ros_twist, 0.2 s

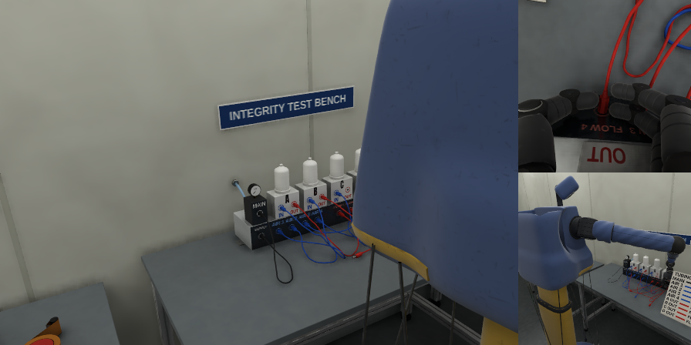R 740 -606 50, 7 0 -100, 9 100 1, 14, tips 0 -19 158, 15 17 160, -15 18 160. Base. Camera -361 719 799, 79 -52 -32, -57 -82 -6

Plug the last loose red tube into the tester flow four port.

twist: {linear: {x: 0.000, y: 0.000, z: 0.000}, angular: {x: 0.00, y: 0.00, z: 0.00}}
gripper: {position: 0.021}
thumb: {thumb_x: 0.000, thumb_y: 0.000, thumb_z: -0.002}
index: {index_x: 0.000, index_y: 0.000, index_z: 0.000}
middle: {middle_x: 0.000, middle_y: 0.009, middle_z: 0.000}
cmd_vel: {linear: {x: 0.000, y: 0.000}, angular: {z: 0.00}}
